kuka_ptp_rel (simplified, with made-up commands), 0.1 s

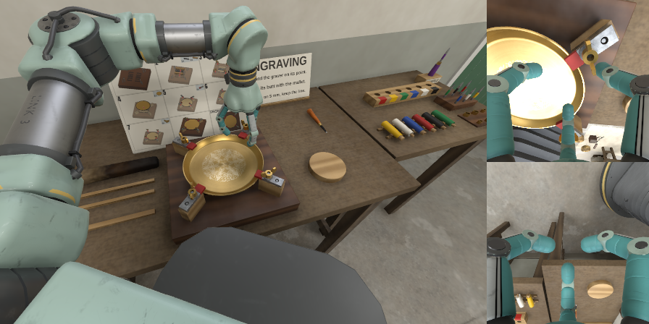R joints 101 80 -78 119 -130 139 75, 350 -421 963, 0 1 -100, -6 100 0, 36, tips 0 -26 132, 23 13 133, -22 13 132. L joints 105 31 -98 95 -111 107 10, 515 140 922, 0 0 -100, 94 -34 0, 73, tips 0 46 147, 38 -22 147, -38 -22 146. Torso joints 256. Base. Head 16 49. Camera 100 20 1289, 63 18 -75, 27 -96 0

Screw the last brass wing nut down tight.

R: GRIP(36.1)
L: PTP_REL {A1 0.11, A2 1.22, A3 -0.17, A4 0.89, A5 -0.23, A6 0.00, A7 0.34}
L: GRIP(71.9)
